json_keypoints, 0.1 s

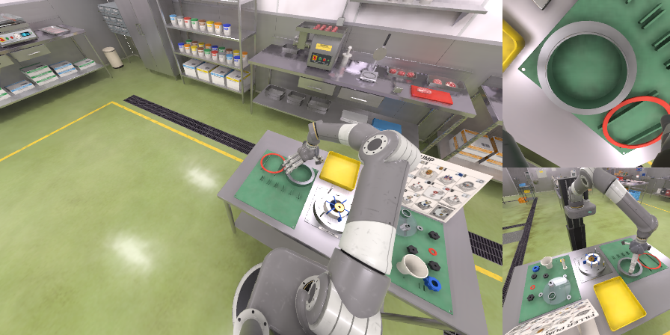R 709 157 101, 0 0 -100, -64 77 0, 152, tips 0 -119 156, 30 119 160, 0 118 160, -30 117 161. Base. Camera 8 187 912, 55 25 -80, 41 -91 0
{"arm": {"points": [709.2, 157.5, 220.6, 763.7, 90.9, 100.5, 654.2, 223.9, 100.7], "thumb": [0.0, -119.3, 156.1], "index": [30.3, 119.2, 159.8], "middle": [0.0, 118.4, 160.1], "ring": [-30.3, 117.1, 160.8]}, "base": [0.0, 0.0, 0.000]}

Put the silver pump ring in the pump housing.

{"arm": {"points": [709.4, 157.6, 210.4, 764.4, 91.4, 90.3, 653.8, 223.5, 90.5], "thumb": [0.0, -119.5, 156.3], "index": [30.3, 118.9, 160.0], "middle": [0.0, 118.5, 159.4], "ring": [-30.3, 118.5, 159.6]}}
